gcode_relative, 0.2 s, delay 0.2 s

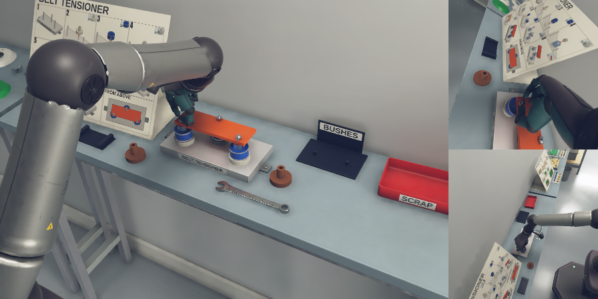R 621 79 960, 0 -2 -100, 45 89 -2, 9, tips 18 30 106, 17 65 108, 7 43 74, -10 40 66, -21 39 60. Base. Camera -100 -523 1641, 64 43 -64, 52 -85 -6

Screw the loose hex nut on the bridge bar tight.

G91 G1 X-0.3 Y0.3 Z0.1 A0.3 B0.0 C0.5 S9.0
